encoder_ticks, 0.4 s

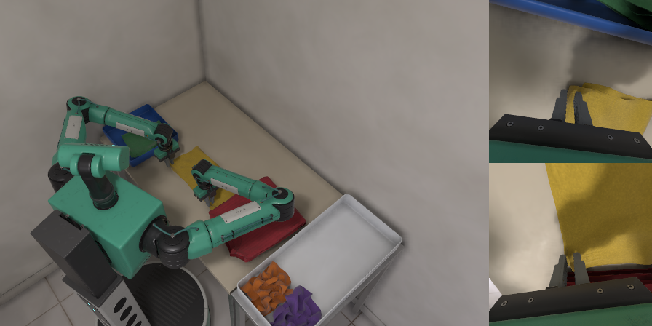R joints 85 33 -103 122 -100 85 15, 428 -110 27, -4 -11 -99, 97 -25 -1, 12. L joints 84 44 -100 115 -100 79 -33, 504 179 27, 0 0 -100, 97 -25 0, 13. Torso joints 606. Base. Camera -299 -758 1543, 52 33 -79, 54 -84 0
3016,2420,874,3431,909,3018,2218,12,3004,2553,910,3352,911,2947,1670,13,606,0,0,2048

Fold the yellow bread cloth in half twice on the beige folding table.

3036,2413,901,3440,945,3037,2253,19,3025,2567,921,3377,933,2968,1634,19,606,0,0,2048
